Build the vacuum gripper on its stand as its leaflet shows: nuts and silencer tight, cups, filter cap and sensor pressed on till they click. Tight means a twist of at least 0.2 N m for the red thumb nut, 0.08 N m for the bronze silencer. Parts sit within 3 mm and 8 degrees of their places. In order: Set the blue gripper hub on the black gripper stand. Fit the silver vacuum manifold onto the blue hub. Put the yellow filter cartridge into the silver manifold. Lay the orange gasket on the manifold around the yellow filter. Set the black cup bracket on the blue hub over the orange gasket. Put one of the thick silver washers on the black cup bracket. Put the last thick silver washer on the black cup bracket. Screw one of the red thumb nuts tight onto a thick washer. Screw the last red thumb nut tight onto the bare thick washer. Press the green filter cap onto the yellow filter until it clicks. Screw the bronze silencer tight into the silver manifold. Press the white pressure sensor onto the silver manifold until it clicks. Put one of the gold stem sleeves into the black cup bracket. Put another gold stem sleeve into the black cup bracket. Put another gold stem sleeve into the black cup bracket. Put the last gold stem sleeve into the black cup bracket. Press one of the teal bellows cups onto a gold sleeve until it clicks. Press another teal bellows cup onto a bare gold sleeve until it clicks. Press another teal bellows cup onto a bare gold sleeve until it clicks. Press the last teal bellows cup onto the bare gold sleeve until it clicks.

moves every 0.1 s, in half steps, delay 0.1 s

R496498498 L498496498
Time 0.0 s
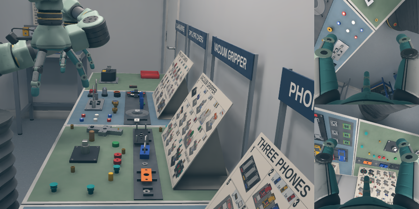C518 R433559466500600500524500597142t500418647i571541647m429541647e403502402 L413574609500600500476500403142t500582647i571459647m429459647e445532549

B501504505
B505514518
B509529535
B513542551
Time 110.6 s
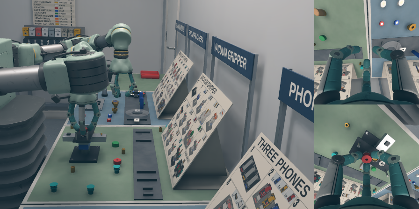C518 R442607517500600500461500592026t500479646i519510647m482510646e457545448 L464599598500600500451500587035t500525647i523487646m478487646e411559640

R498496500500342500500
R500496500500338500500t500499500i501501500m499501500
R498498498500338500500
R498496498502338500500
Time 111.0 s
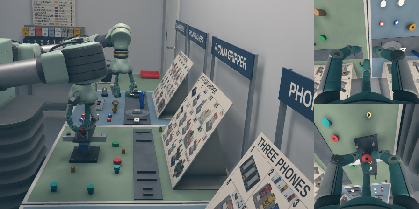C518 R442607517500600500409500541028t500478646i519511647m481511646e455539448 L464599598500600500451500587035t500525647i523487646m478487646e411559640

R498498496502338500500
R498498496502338498500
R498498498502338498500
R498496498502338498500
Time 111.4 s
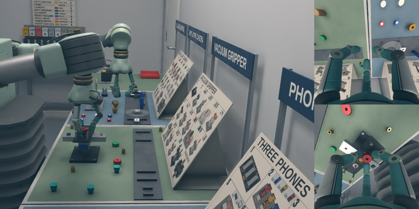C518 R442607517500600501410500457028t500478646i520511647m481511646e454535448 L464599598500600500451500587035t500525647i523487646m478487646e411559640

R498496498500338498500
R498498498500338498500
R498498498500338500500
R498498498500338500500
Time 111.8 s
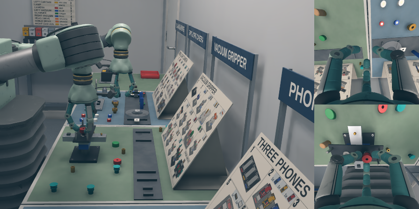C518 R442607517500600500474500403028t500478646i520511647m481511646e453531449 L464599598500600500451500587035t500525647i523487646m478487646e411559640

R498498498500338500500
R498498498502338500500
R498498498502338500500
R498496496502338500500
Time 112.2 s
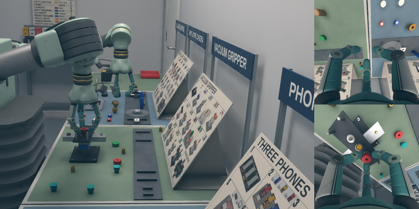C518 R442607517499600500557501418028t500478646i520511647m481511646e452528450 L464599598500600500451500587035t500525647i523487646m478487646e411559640

R498498498502338498500
R498498496502338498500
R498498498500338498500
R498498498500338498500
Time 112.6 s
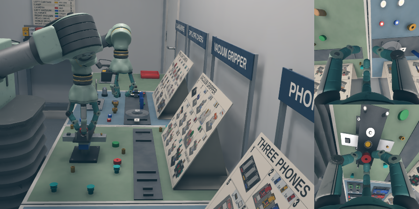C518 R442607517500600501600500490028t500478646i520511647m481511646e451525450 L464599598500600500451500587035t500525647i523487646m478487646e411559640

R498498498500338498500
R498500498500338500500
R498500498500338500500
R498502498500346500500
